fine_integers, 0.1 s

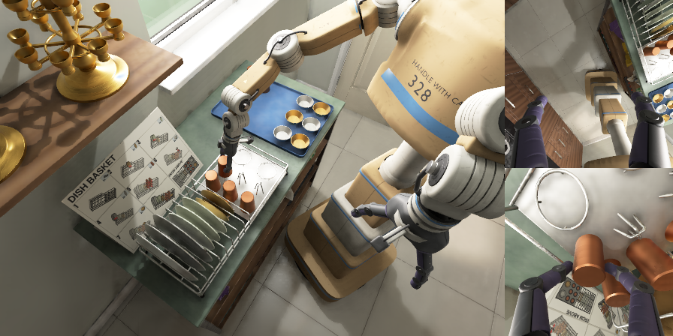R 505 -386 925, 23 -7 -97, 28 96 0, 46, tips 0 -32 146, 0 31 146. L 440 172 1339, 0 0 -100, 0 -100 0, 126, tips 0 75 146, 0 -74 147. Base. Camera 728 179 1848, -28 -45 -85, -86 52 1
50493,-38579,92541,4153,28736,-529,4634,0,-3170,14573,0,3124,14602,44046,17204,133856,-31396,6,32,12610,0,7457,14601,0,-7406,14654,0,0,0

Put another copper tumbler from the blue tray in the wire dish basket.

50487,-38570,92504,4153,28736,-534,6044,0,-3915,14574,0,3873,14602,44058,17191,133850,-31395,8,34,12610,0,7456,14601,0,-7406,14654,-9,-5,0
